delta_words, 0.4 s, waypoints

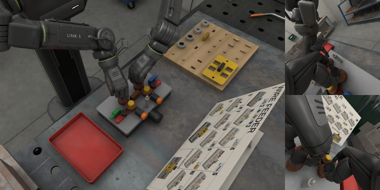R -72 673 479, 0 100 0, 48 0 -88, 16, tips 13 18 104, 13 57 105, 6 37 57, -8 33 51, -17 33 46. L -17 673 543, 0 100 0, 83 0 55, 14, tips 12 -20 104, 13 -58 105, 6 -37 55, -8 -34 50, -17 -34 45. Base. Camera 778, 0 82 58, 100 0 0

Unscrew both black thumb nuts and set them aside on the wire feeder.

R up 2 ccw 46 close 15t501516496i502484495m500500496r500501497l500500497 L up 1 away 1 ccw 46 close 14t502480493i502522492m500499498r500499498l500500498 B500500500
